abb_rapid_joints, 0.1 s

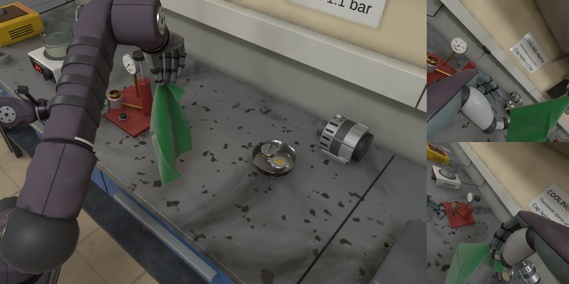R joints -24 -43 -22 105 -39 68 2, 311 -525 396, 14 -2 -99, 98 -17 14, 0, tips 15 35 139, 21 49 140, 4 48 140, -13 44 136, -27 47 121. L joints 15 70 59 106 131 12 -123, 424 -321 224, -41 -90 -9, -91 42 0, 44, tips 15 -12 139, 21 -71 141, 4 -72 141, -12 -72 136, -27 -75 121. Torso joints 530. Camera -406 -609 856, 73 -4 -68, -5 -100 0
T_ROB_R: MoveAbsJ [-24.2,-42.5,-21.7,105.4,-39.3,68.1,1.9], vmax, fine, tool0;
T_ROB_R: g_MoveTo 0.0;
T_ROB_R: Set_thumb [14.9,35.3,138.6];
T_ROB_R: Set_index [20.6,48.9,140.0];
T_ROB_R: Set_middle [4.5,48.0,140.2];
T_ROB_R: Set_ring [-12.7,43.9,136.3];
T_ROB_R: Set_little [-27.3,46.5,120.7];
T_ROB_L: MoveAbsJ [14.5,70.0,58.9,106.5,130.7,11.7,-122.7], vmax, fine, tool0;
T_ROB_L: g_MoveTo 44.3;
T_ROB_L: Set_thumb [14.9,-12.3,139.5];
T_ROB_L: Set_index [20.9,-71.5,140.7];
T_ROB_L: Set_middle [4.3,-71.6,140.5];
T_ROB_L: Set_ring [-12.3,-72.3,135.9];
T_ROB_L: Set_little [-27.3,-75.0,120.5];
Set_torso [529.6];

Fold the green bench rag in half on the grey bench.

T_ROB_R: Set_thumb [15.1,38.1,137.7];
T_ROB_R: Set_index [20.4,46.9,139.1];
T_ROB_R: Set_middle [4.5,47.5,140.0];
T_ROB_R: Set_ring [-12.7,44.7,136.3];
T_ROB_L: g_MoveTo 44.2;
T_ROB_L: Set_thumb [15.0,-12.1,139.5];
T_ROB_L: Set_index [20.8,-71.2,140.7];
T_ROB_L: Set_middle [4.2,-70.9,140.5];
T_ROB_L: Set_ring [-12.4,-72.3,135.9];
T_ROB_L: Set_little [-27.3,-74.8,120.5];
